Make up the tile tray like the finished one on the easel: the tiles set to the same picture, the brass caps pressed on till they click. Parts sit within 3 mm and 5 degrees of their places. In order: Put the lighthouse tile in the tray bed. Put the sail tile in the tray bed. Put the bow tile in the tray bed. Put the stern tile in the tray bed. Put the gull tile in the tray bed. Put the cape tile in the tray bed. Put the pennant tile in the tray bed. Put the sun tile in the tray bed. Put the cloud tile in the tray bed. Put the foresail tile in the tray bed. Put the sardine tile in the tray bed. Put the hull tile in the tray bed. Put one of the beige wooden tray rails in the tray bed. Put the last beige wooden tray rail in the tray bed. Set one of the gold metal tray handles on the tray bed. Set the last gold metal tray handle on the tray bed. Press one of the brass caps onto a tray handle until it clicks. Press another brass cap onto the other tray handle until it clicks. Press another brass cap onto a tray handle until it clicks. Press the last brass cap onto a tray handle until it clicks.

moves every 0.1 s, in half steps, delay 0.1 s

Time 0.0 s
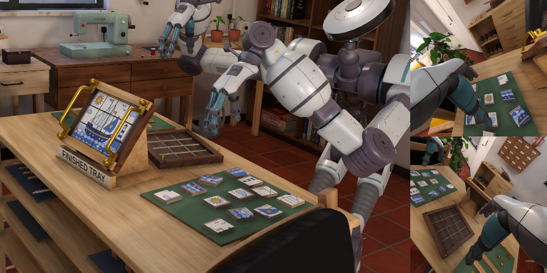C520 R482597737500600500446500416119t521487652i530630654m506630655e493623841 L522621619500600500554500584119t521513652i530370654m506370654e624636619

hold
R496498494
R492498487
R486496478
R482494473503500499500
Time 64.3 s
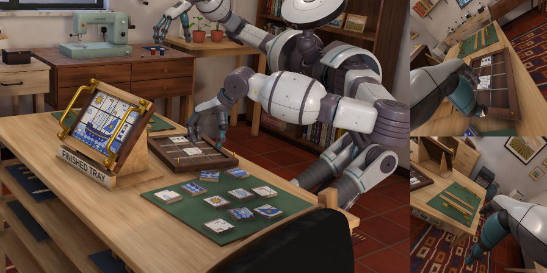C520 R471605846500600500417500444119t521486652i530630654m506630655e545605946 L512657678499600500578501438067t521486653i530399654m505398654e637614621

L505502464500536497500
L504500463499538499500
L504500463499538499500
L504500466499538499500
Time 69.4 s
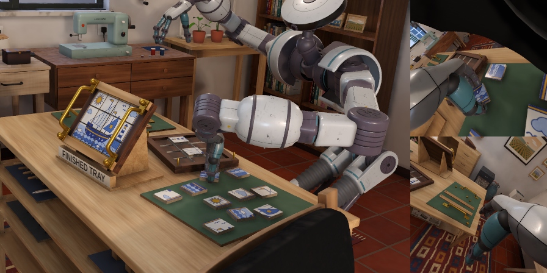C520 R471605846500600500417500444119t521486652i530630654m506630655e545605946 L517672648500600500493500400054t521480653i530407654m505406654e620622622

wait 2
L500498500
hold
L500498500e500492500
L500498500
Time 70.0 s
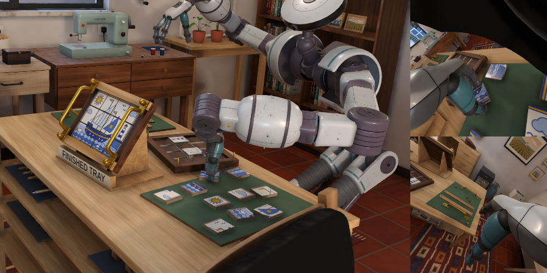C520 R471605846500600500417500444119t521486652i530630654m506630655e545605946 L517671648500600500493500400054t521480653i530407654m505406654e620621622

L500496500
L500496500
L500494500
L500494500
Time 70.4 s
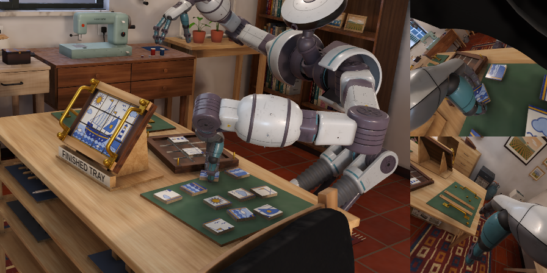C520 R471605846500600500417500444119t521486652i530630654m506630655e545605946 L517671648500600500493500400054t521480653i530407654m505406654e620621622

hold
L500496500
hold
hold
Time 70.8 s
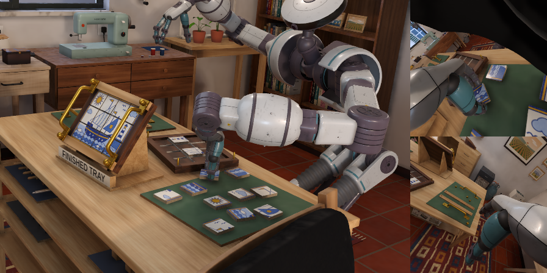C520 R471605846500600500417500444119t521486652i530630654m506630655e545605946 L517670648500600500493500400054t521480653i530407654m505406654e620621622

hold
L500496500
L500492500
L500488500
L500484500
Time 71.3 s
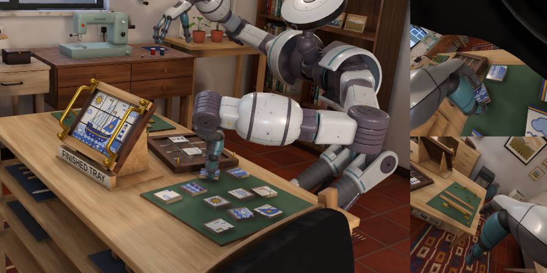C520 R471605846500600500417500444119t521486652i530630654m506630655e545605946 L517669648500600500493500400054t521480653i530407654m505406654e620620622

L500480503
L499478504500498500500
L499482510500496500500
L498486517500492500500
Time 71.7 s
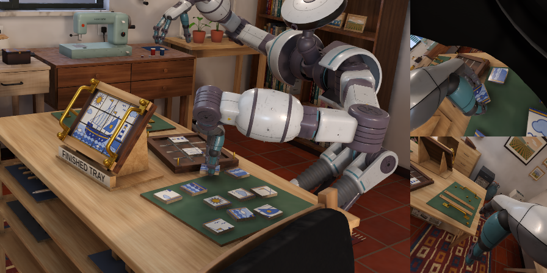C520 R471605846500600500417500444119t521486652i530630654m506630655e545605946 L517665648500600500494500400054t521480653i530407654m505406654e620619622

L497492527500488500500
L497496533500482500500
L496500534500474500500
L496500534501470501500e528492496
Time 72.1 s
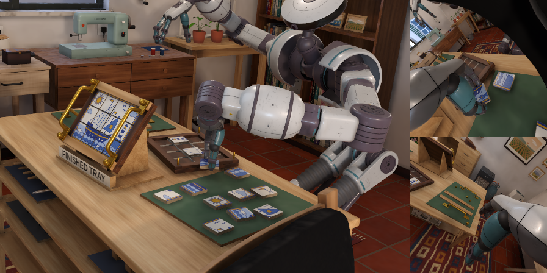C520 R471605846500600500417500444119t521486652i530630654m506630655e545605946 L516663654500600499505499400054t521480653i530407654m505406654e623619622

L496498534501466501500
L495498536501466501500
L495498536501466501500
L495500536501464501500
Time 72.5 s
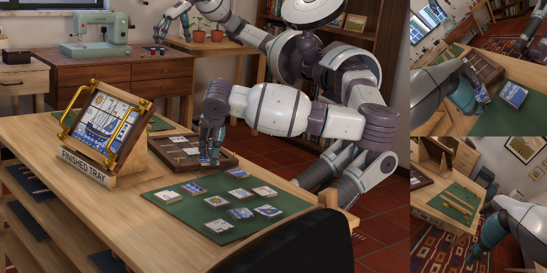C520 R471605846500600500417500444119t521486652i530630654m506630655e545605946 L515663661500600499526499404054t521480653i530407654m505406654e627618621

L495498533501464501500
L495498533501466501500
L495500533500466503500
L495502533500464503500e523490499
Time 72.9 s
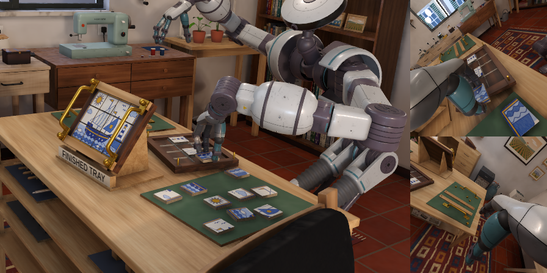C520 R471605846500600500417500444119t521486652i530630654m506630655e545605946 L514663669500600500553500415054t521480653i530407654m505406654e633618621

L497500533501464501500e520488499
L496498534500466503500
L496500534500466503500
L495498533500464500500
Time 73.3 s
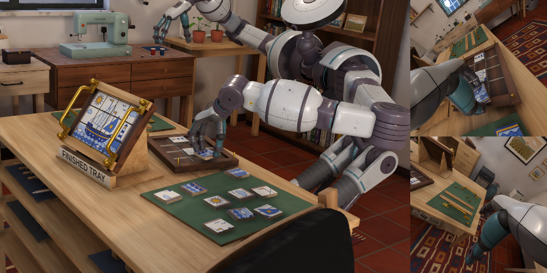C520 R471605846500600500417500444119t521486652i530630654m506630655e545605946 L513663675500600500571500430054t521480653i530407654m505406654e636616621

L495500533500464500500
L495502533499466501500t500496500i500503500m500503500
L495502533499466501500t500502501i500499501m500500501
L495500533499466501500t500501501
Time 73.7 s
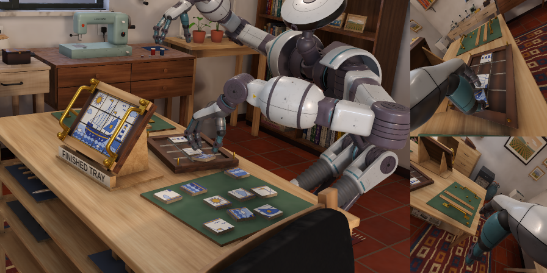C520 R471605846500600500417500444119t521486652i530630654m506630655e545605946 L512663682500600499587499451042t521472653i529411654m505409654e636615621

L496500534500466500500t500502501m500500501e483492501
L495500536500466500500
L495500536499464501500
L495502536499464501500
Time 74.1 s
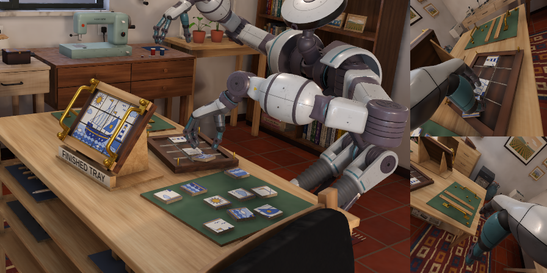C520 R471605846500600500417500444119t521486652i530630654m506630655e545604946 L510663690501600499597499478044t521474654i529410654m505409655e630615621

L493500534499466501500
L493500532500466500500
L495500533500466500500
L496500534500466500500e444496509
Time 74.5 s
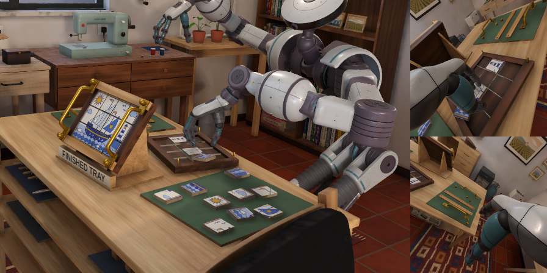C520 R471605846500600501417500444119t521486652i530630654m506630655e545604946 L509663697500600499600500504044t521474654i529410654m505410655e620615622

L496500534499466501500e438494512
L495498533497466500500e433496515
L495498536499468499500e427498518
L495500538499470499500
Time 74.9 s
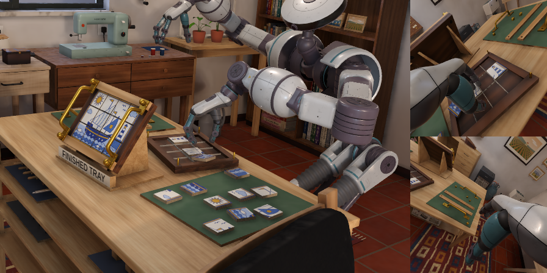C520 R471605846500600500417500444119t521486652i530630654m506630655e545604946 L508663704500600499597500526044t521474654i529410654m505410655e611615624

L495502536499476499500
L493500532499484499500
L494504524499490499500
L498506517500494500500
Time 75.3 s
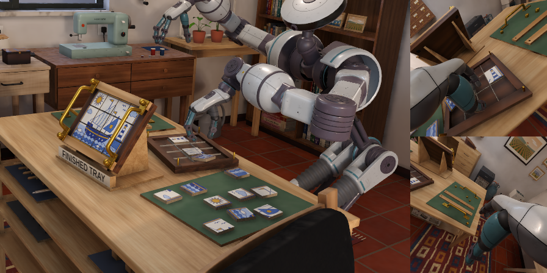C520 R471605846500600501417500444119t521486652i530630654m506630655e545605946 L507663712501600499590500544044t521474654i529410654m505410655e595615629

L499510510
L500512503
L500510500499500499500
L500506500
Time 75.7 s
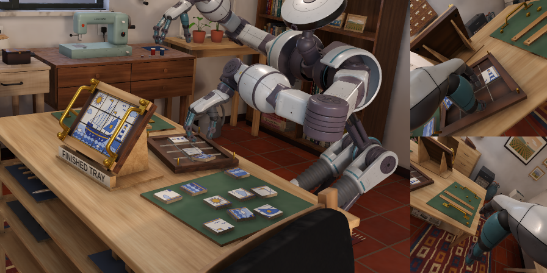C520 R471605846500600500417500444119t521486652i530630654m506630655e545605946 L507665713501600499589500546044t521474654i529410654m505410655e594617629

hold
hold
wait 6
L500498500t500502499i500498500m500498499
L500494500t500505499i500494500m500495499
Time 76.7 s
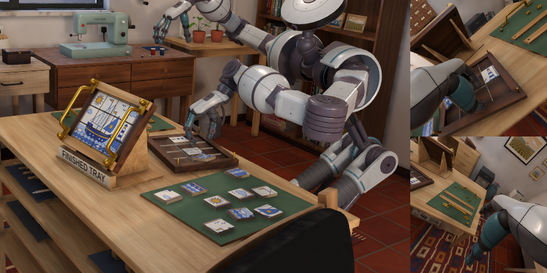C520 R471605846500600500417500444119t521486652i530630654m506630655e545605946 L507666713501600499589500546045t521475654i529409655m505409655e593617629

L500486500t500509500i500491500m500491500
L501482499t500510500i500491500m500491500
L503482494500504500500e512484495
L502484489501508501500t500503500
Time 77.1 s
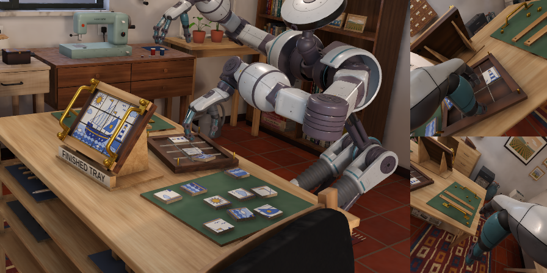C520 R471605846500600500417500444119t521486652i530630654m506630655e545605946 L507663713501600498589500545066t521485653i530399655m505399654e594615629

L502488480503516500500
L503496476503522500500
L503498476503528500500
L502498477503534500500
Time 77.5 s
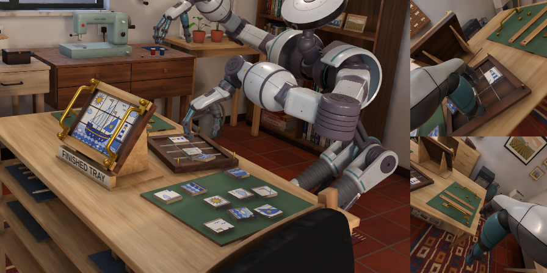C520 R471605846500600500417500444119t521486652i530630654m506630655e545605946 L507661709501600500595499530067t521486653i530399655m505399654e604614626

L500498479503536500500
L502500480503538500500
L503500481504538498500e552498487
L502500483506538500500e546496491
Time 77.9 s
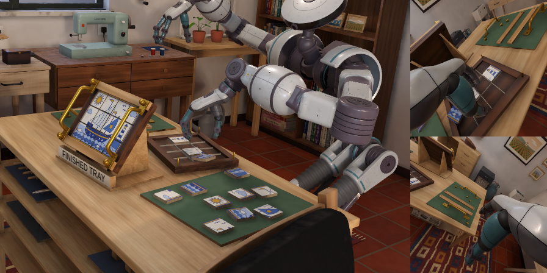C520 R471605846500600500417500444119t521486652i530630654m506630655e545605946 L508661705502600501600498503067t521486653i530399655m505399654e615614623

L502500486506536500500e539498492
L502502486503536500500
L501500484503538500500
L499500486504538498500
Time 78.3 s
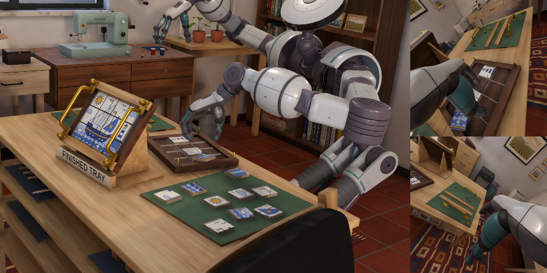C520 R471605846500600500417500444119t521486652i530630654m506630655e545605946 L508661702502600502598498479067t521486653i530399655m505399654e620614622

L501500484503536497500
L501500484503536497500
L501500484503538497500
L502502486503538497500e496500502
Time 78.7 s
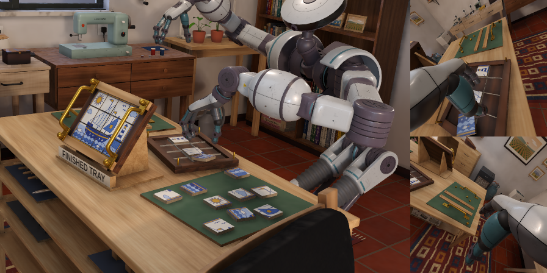C520 R471605846500600500417500444119t521486652i530630654m506630655e545605946 L508661698505600502586497449067t521486653i530399655m505399654e623616622

L501502487503536497500
L501500487501536496500
L501502487501538496500
L499500486500538497500
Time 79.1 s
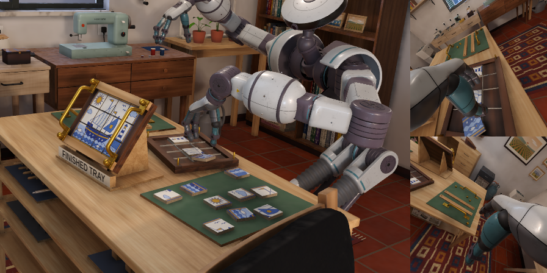C520 R471605846500600500417500444119t521486652i530630654m506630655e545605946 L509661696507600502569496427067t521486653i530399655m505399654e620617622

L501500484500536497500
L501498484500536497500
L501500484501536496500e471500506
L501500487500538494500
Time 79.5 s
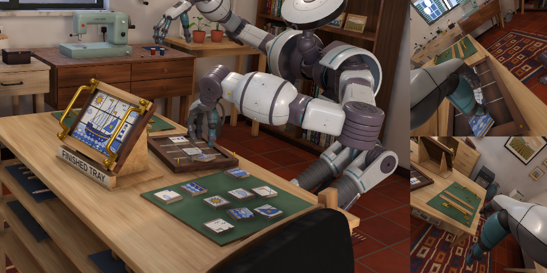C520 R471605846500600500417500444119t521486652i530630654m506630655e545604946 L509661692509600500546496411067t521486653i530399655m505399654e615618623

L501500487498538496500
L501500487498536496500
L501502487498536496500
L502500486498538496500
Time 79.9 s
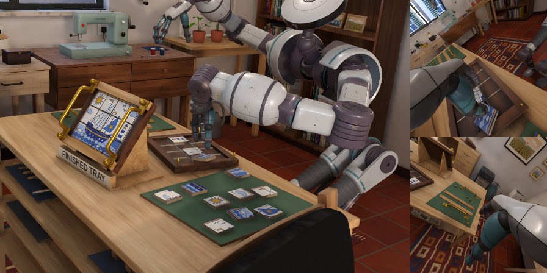C520 R471605846500600500417500444119t521486652i530630654m506630655e545604946 L510661689511599497520495402067t521486653i530399655m505399654e608619625

L501500487498538496500e464496510
L499500489497536497500
L501500487497536497500
L504500487498538496500
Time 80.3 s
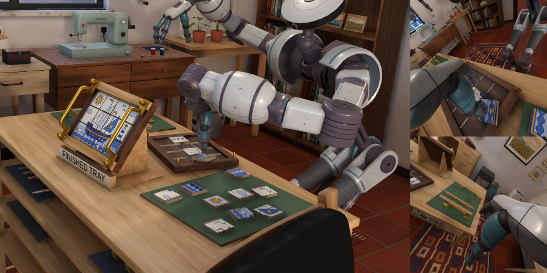C520 R471605846500600500417500444119t521486652i530630654m506630655e545604946 L510661687511599494496494400067t521486653i530399655m505399654e602619626

L502500486497538497500
L502500483496536496500
L503500481496536496500e469492510
L503500479497534497500e474490508
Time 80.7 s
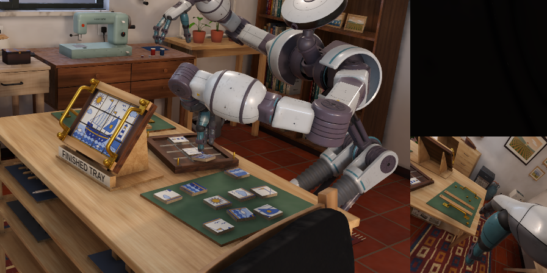C520 R471605846500600500417500444119t521486652i530630654m506630655e545605946 L511661682510599489465494407067t521486653i530399655m505399654e594619629

L502502477497530497500e481494507
L502504477496526499500
L502510480496518499500
L502516486499510499500
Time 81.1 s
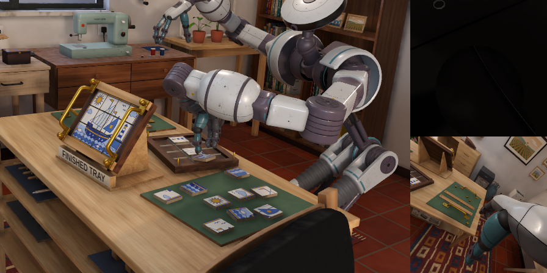C520 R471605846500600500417500444119t521486652i530630654m506630655e545605946 L511661678509599486448493415067t521486653i530399655m505399654e592618630

L501520490499504499500
L500522494
L499518499
L499514501
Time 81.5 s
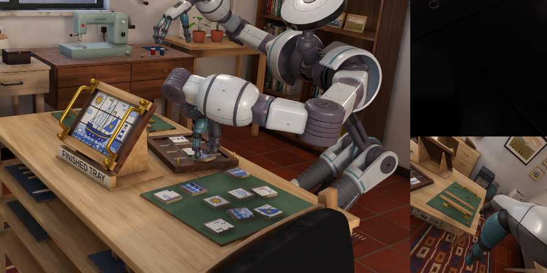C520 R471605846500600500417500444119t521486652i530630654m506630655e545605946 L511666676509599486446493416067t521486653i530399655m505399654e591620630

L499510501
L500508500
hold
hold
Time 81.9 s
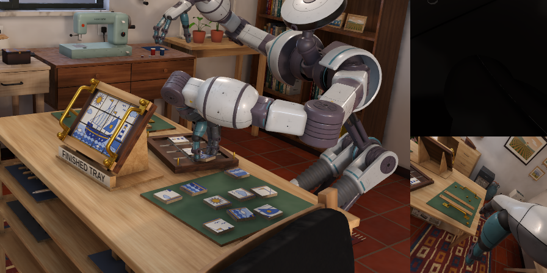C520 R471605846500600500417500444119t521486652i530630654m506630655e545605946 L511668676509599485446492416067t521486653i530399655m505399654e591621630

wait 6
Lt500496500i500503500m500503500
Lt500492500i500507500m500506500
L500502500t500490500i500510500m500509500
L500502500t500496500i500505500m500499500
Lt501500500i500501500m500501500
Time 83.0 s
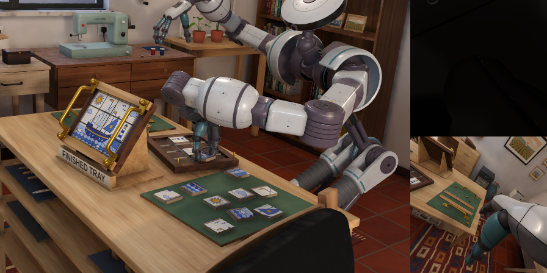C520 R471605846500600500417500444119t521486652i530630654m506630655e545605946 L511668677509599485446493416056t521480653i530405655m505401655e591621630

Lt501493499i500504499m500502499
Lt501487498i500509499m500505499
Lt501484498i500511499m500506499
Lt501484498i500512499m500508499
Li500512498
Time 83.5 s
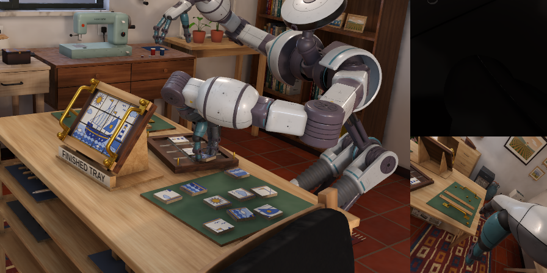C520 R471605846500600500417500444119t521486652i530630654m506630655e545605946 L511668677509599485446493416055t521478653i530405655m506401654e591621630

hold
hold
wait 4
L499500499
hold
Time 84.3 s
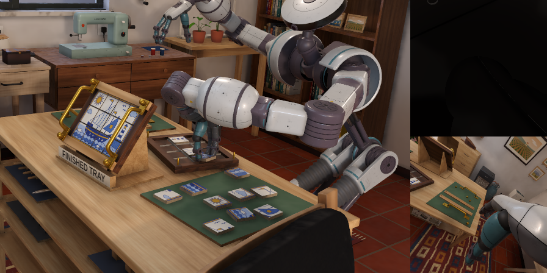C520 R471605846500600500417500444119t521486652i530630654m506630655e545605946 L511668677509599486446493416054t521478653i530406655m506401655e591621630

L499498499
hold
L499496499
hold
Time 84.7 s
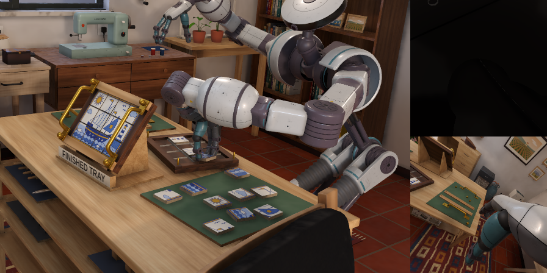C520 R471605846500600500417500444119t521486652i530630654m506630655e545605946 L511667677509599485446493416053t520477653i530405655m506402655e591621630

L500496500
L500498500
L500500500t502488498i500505499m500505499
L500498500
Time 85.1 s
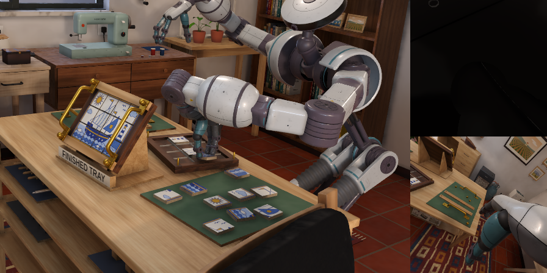C520 R471605846500600500417500444119t521486652i530630654m506630655e545605946 L511666676509599486446493416047t521475653i530411654m505405654e591621630

Lt501486498i500508499m500505500
hold
Lt501484497i500511498m501506499
Lt500486497i500510498
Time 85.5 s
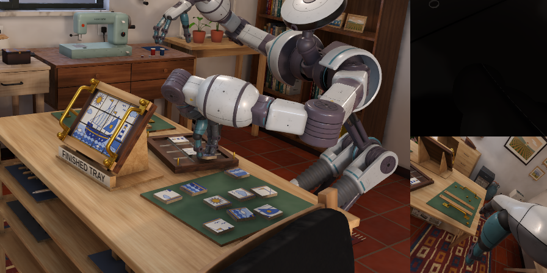C520 R471605846500600500417500444119t521486652i530630654m506630655e545605946 L511666677509599485446492416045t522474653i530410654m505406655e591621630

Lt500489498i500508499m500504499
Lt500491498i499507499
Lt500491499i499506499
Lt500492499i500505499m500503499
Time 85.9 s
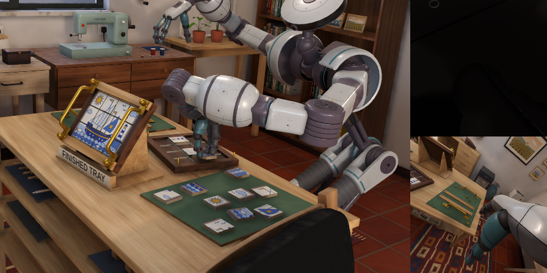C520 R471605846500600500417500444119t521486652i530630654m506630655e545605946 L511666677509599486446492416046t522474653i530411655m505406654e591621630

Lt500493499
Lt500494499i500504499
Lt500498500i500501500m500501500
L501504499t501500500i500499500m500499500
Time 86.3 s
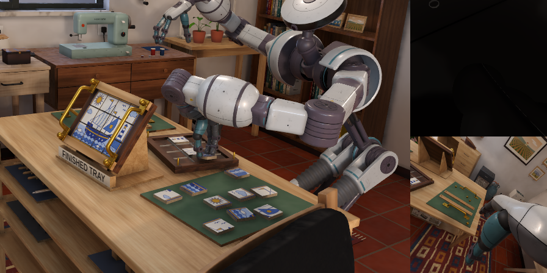C520 R471605846500600500417500444119t521486652i530630654m506630655e545605946 L511666677509599485446492416046t522475653i530411654m505406654e591621630

L500506500t500501500
Li500498500m500498500
L500506500t499501500
Lt500502500i500496500m500496501
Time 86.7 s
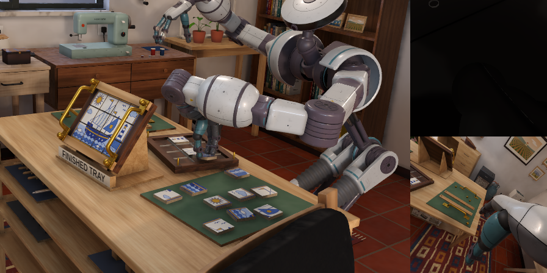C520 R471605846500600500417500444119t521486652i530630654m506630655e545605946 L511666677509599486446493416049t522477653i530410654m506405654e591621630

Lt499507500i500490500m500492501
Lt499510499i500485500m500488500
Lt500507500i500486500m500491500
Li500496500m500498500
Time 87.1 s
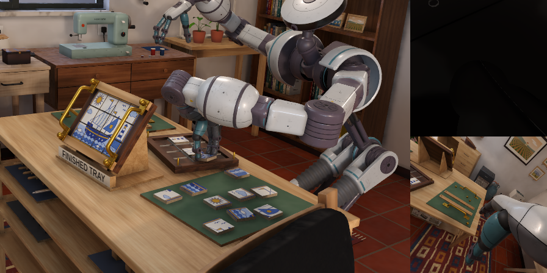C520 R471605846500600500417500444119t521486652i530630654m506630655e545605946 L511667676509599485446492416071t521486653i530395654m505394654e592621630

Lt500501500i500502500m500503500
Li500504500m500504500
hold
hold
